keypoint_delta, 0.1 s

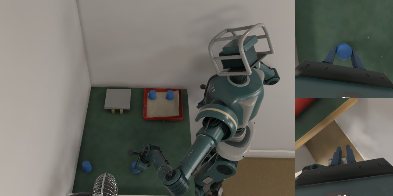R 346 1648 1389, -45 87 21, 43 0 90, 16. L -48 1559 894, -40 91 13, 29 0 96, 45. Base. Camera 2421, 1 75 66, 100 -1 0

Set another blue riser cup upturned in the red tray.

R500500500 L500482500499500497500500506 B500500500
